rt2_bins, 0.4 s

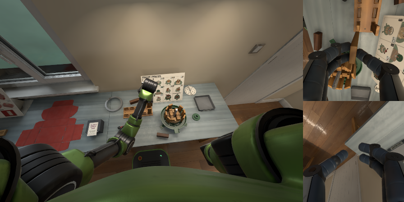R 150 -701 313, 14 -11 -98, 64 77 0, 19, tips 0 -19 145, 12 18 146, -12 18 146. L 516 -41 276, -8 0 -100, 99 -6 -8, 6, tips 0 12 145, 12 -11 147, -12 -12 146. Base. Head -6 59. Camera 100 -10 950, 51 -5 -86, -10 -99 0

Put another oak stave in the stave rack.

0 128 128 128 128 128 128 216 128 128 128 128 128 128 128 128 128 129 161 69 129 128 136 255 128 128 128 128 128 128 128 128 128 128 128 128 128 128
